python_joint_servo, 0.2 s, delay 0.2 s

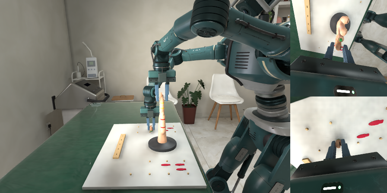R joints 88 24 -126 79 -84 54 -37, 499 -157 35, -1 0 -100, -100 -1 1, 17. L joints 110 19 -110 96 107 -76 -16, 444 40 256, 0 0 -100, -100 -3 0, 28. Torso joints 429. Base. Camera 477 810 452, 5 -97 -24, -100 -4 -4
right.servo_j([1.539, 0.425, -2.192, 1.381, -1.460, 0.943, -0.653])
right.gripper.move(0.017)
left.servo_j([1.911, 0.328, -1.913, 1.679, 1.872, -1.322, -0.280])
left.gripper.move(0.028)
torso.move(0.429)
base.move(0.000, 0.000, 0.000)

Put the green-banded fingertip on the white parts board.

right.servo_j([1.533, 0.429, -2.188, 1.379, -1.459, 0.935, -0.660])
right.gripper.move(0.031)
left.servo_j([1.908, 0.328, -1.915, 1.680, 1.867, -1.318, -0.278])
left.gripper.move(0.010)
